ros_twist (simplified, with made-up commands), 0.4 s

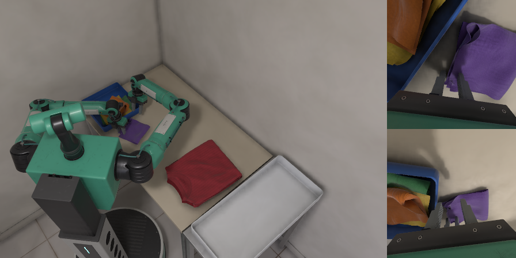R 642 -68 74, -26 12 -96, -42 -91 0, 40. L 519 9 14, -2 -8 -100, -26 -96 8, 26. Base. Camera -599 -552 1543, 61 7 -79, 11 -99 0

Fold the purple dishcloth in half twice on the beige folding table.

right_twist: {linear: {x: 0.000, y: 0.000, z: 0.000}, angular: {x: 0.00, y: 0.00, z: 0.00}}
right_gripper: {position: 0.040}
left_twist: {linear: {x: 0.001, y: 0.000, z: 0.010}, angular: {x: -0.01, y: 0.00, z: 0.00}}
left_gripper: {position: 0.026}
cmd_vel: {linear: {x: 0.000, y: 0.000}, angular: {z: 0.000}}
